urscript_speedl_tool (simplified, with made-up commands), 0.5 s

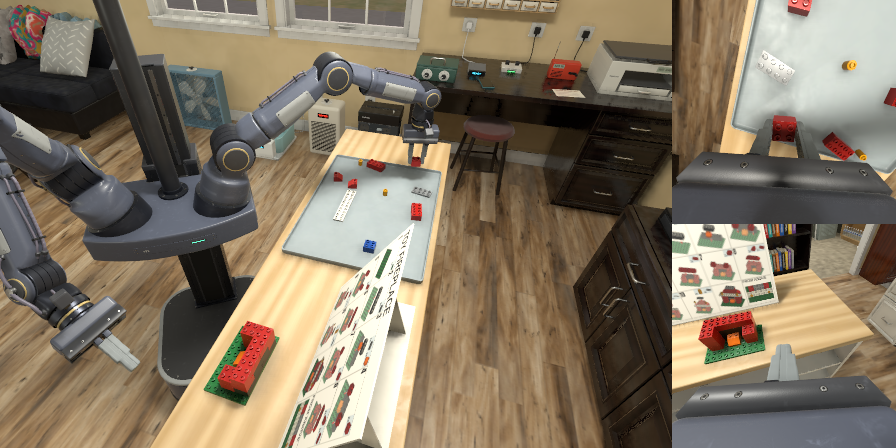R -371 638 340, 74 53 -41, -49 0 -87, 0. L 274 674 1098, 0 100 0, -100 0 5, 31. Base. Camera 765, 0 66 75, 100 0 0

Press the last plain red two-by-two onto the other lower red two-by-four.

right: speedl(in_tool([0.000, 0.000, 0.000, 0.00, 0.00, 0.00]), a=5)
right: rq_move(252)
left: speedl(in_tool([0.184, 0.120, -0.003, 0.01, -0.02, -0.32]), a=5)
left: rq_move(254)
set_base([0.000, 0.000, 0.000])
